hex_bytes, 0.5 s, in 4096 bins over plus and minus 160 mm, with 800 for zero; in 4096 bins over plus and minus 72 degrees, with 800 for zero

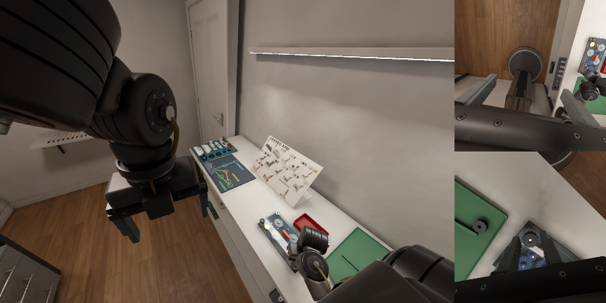R 294 750 259, 0 100 0, -99 0 17, 34. L -102 262 157, 0 100 0, 92 0 39, 110. Base. Head -23 34. Camera 799, 0 57 82, 100 0 0

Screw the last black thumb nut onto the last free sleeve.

80E7D66F1800800600B1F800800800800800800000800800800800800
